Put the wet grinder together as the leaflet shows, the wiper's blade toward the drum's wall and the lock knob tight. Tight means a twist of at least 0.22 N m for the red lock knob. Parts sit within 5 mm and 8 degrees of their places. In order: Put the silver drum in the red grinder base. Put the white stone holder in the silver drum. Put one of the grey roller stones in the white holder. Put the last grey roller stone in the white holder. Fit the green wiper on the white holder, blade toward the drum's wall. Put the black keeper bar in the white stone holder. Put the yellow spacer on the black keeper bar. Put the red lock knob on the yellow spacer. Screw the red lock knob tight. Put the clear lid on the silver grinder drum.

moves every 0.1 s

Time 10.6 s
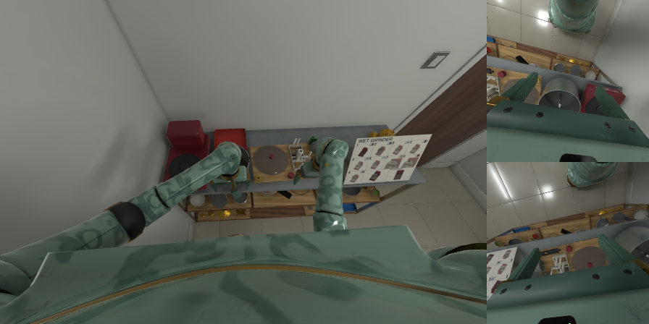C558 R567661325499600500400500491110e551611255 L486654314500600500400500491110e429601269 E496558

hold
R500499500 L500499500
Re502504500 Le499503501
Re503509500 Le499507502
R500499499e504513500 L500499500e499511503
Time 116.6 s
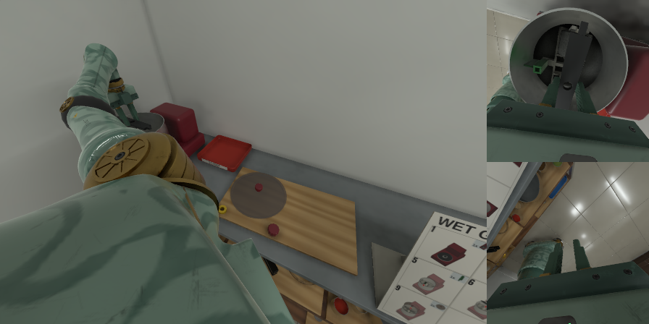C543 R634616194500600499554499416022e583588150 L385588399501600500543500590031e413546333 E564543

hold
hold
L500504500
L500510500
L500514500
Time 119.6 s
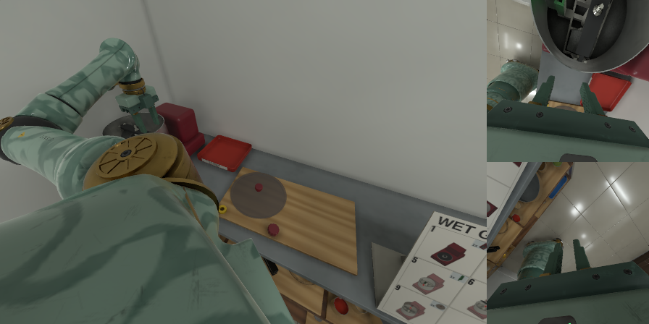C543 R634616194500600499554499416022e583588150 L416583379499600501538500592050e399547311 E564543

L547518475499498499500e497503492
L545524478499498499500e500509497
L543530481499498499500
L541534484499498499500
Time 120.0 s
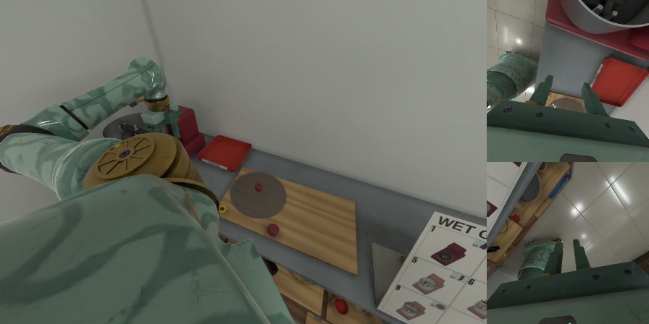C543 R634616194500600499554499416022e583588150 L433591370499600500536500593056e398550308 E564543

L541536485499498498500e506517508
Re500499501 L540537486500498499500e508520509
L540537485500498499500e509520510
L539536483e509516511
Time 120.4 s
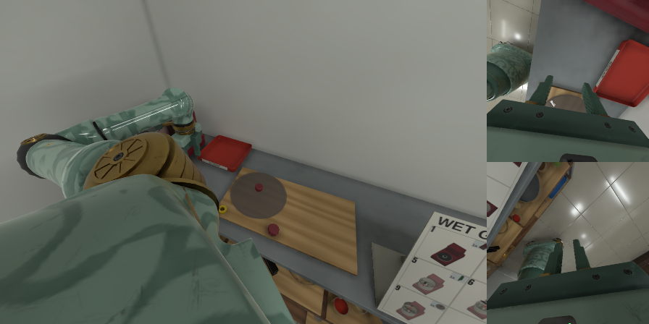C543 R634616194500600499554499416022e583588150 L453609363500600500532501595056e402558312 E564543

L538535480500498499500e510513512
L537533477e511512513
L535530470500498499500e510511511
L531528464500497499500e509511508
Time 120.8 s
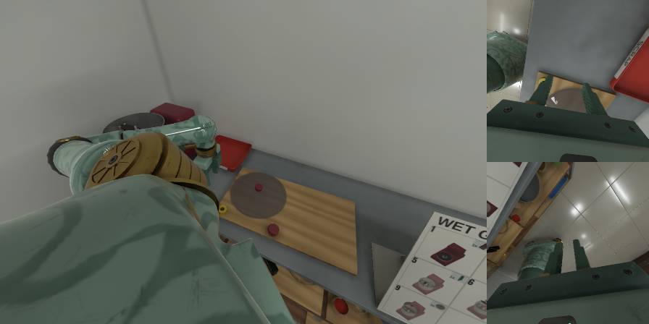C543 R634616194500600499554499416022e583588150 L467623355500600500530501595056e406563318 E564543

L525525461500497499500
L518524460500498500500
L511524469
L506523481e504504504
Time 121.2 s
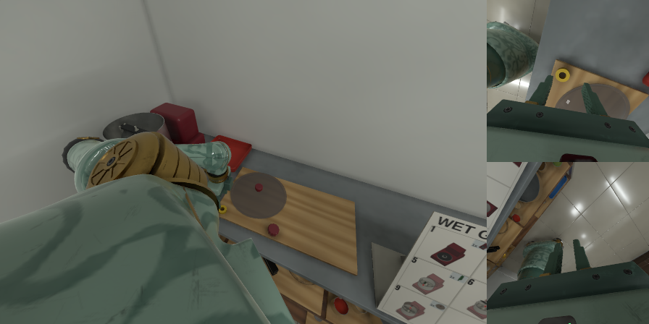C543 R634616194500600499554499416022e583588150 L478635338499600500527500596056e409566322 E564543

L501518492e504486514
L499512497e507471524
L500506498e507476520
hold
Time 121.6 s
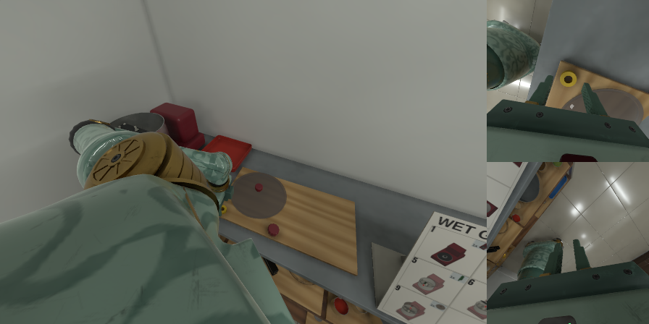C543 R634616194500600499554499416022e583588150 L478641335500600500527500596056e412558329 E564543

hold
hold
L499500500
hold
hold
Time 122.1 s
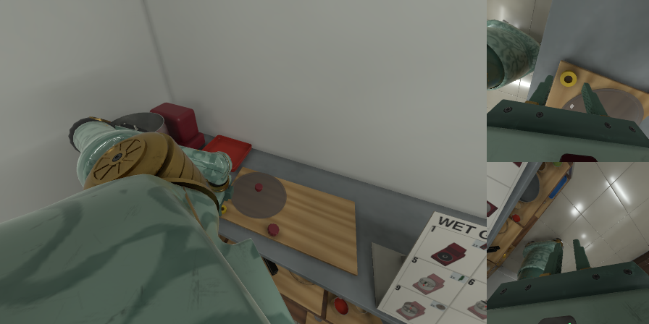C543 R634616194500600499554499416022e583588150 L478641335500600500527500596056e412557329 E564543

L499503500e502497503
L499506501e505493508
L499509502e507489512
L499509501e510486515
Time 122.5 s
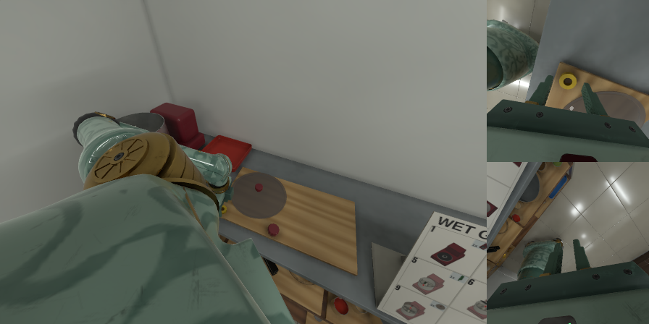C543 R634616194500600499554499416022e583588150 L478643336500600500527500596056e414555332 E564543

L499507500e510488513
L500506500e508492510
Le505497505
hold
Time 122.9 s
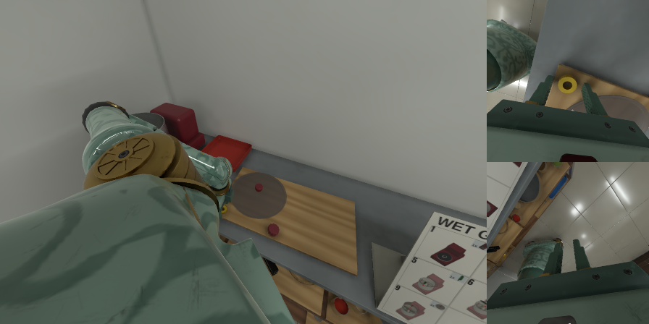C543 R634616194500600499554499416022e583588150 L478647336500600500527500596056e417551337 E564543

hold
L500500499500500499460
L500500499500500499460
L499500500500500500461
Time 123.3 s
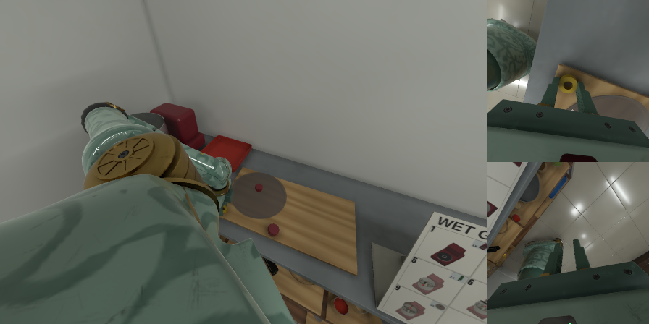C543 R634616194500600499554499416022e583588150 L478647336501600500527500596033e417552336 E564543

hold
L500499500
hold
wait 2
L500493500e499494501
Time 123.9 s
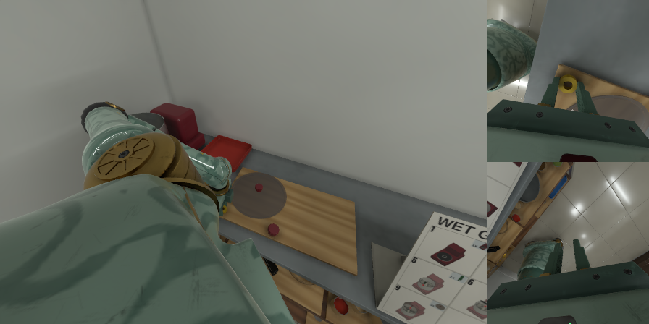C543 R634616194500600499554499416022e583588150 L478646336500600500527500596033e417551336 E564543

L499486502e497488501
Re501500501 L496475508e492483494
L492467516e484482486
L485468528e482487481
